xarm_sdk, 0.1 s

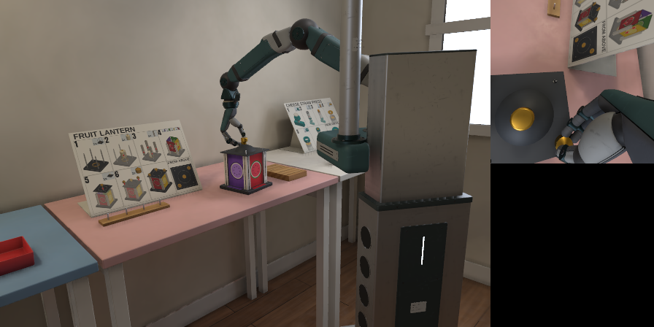R 456 405 175, -9 -60 -80, 11 79 -60, 13, tips 15 33 124, 21 60 125, 4 63 126. Base. Camera -990 574 437, 96 -12 -24, -14 -99 -4
arm.set_servo_cartesian([456.1, 404.9, 174.8, -142.9, 0.0, 171.9])
arm.set_gripper_position(118)
arm.move_thumb(15.1, 33.1, 124.0)
arm.move_index(21.0, 59.5, 125.4)
arm.move_middle(3.8, 63.3, 125.8)
base.move(0.0, 0.0, 0.0)

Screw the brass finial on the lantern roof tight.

arm.set_servo_cartesian([459.6, 402.5, 173.6, -142.9, 0.0, 143.9])
arm.set_gripper_position(0)
arm.move_thumb(16.0, 38.4, 122.5)
arm.move_index(20.6, 56.1, 123.9)
arm.move_middle(3.7, 59.6, 123.9)
